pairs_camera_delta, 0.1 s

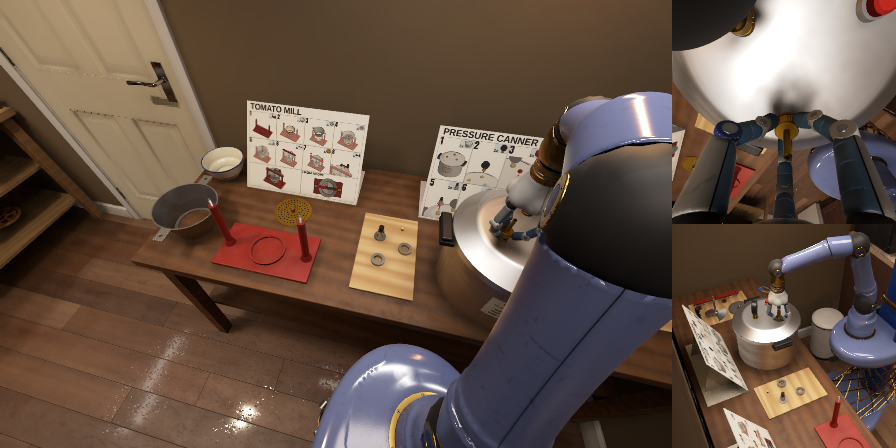R 371 11 604, 0 63 77, -21 76 -62, 21, tips 0 -15 146, 17 11 146, -17 11 146. Base. Camera 734, 0 -63 -78

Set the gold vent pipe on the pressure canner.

position x=+0 y=+0 z=+0 rotation rx=-0.1 ry=-0.1 rz=-0.1 grip=+4 thumb thumb_x=+0 thumb_y=-2 thumb_z=+0 index index_x=+2 index_y=+1 index_z=+0 middle middle_x=-2 middle_y=+1 middle_z=+0 | base forward=+0 left=+0 turn_left=+0.0
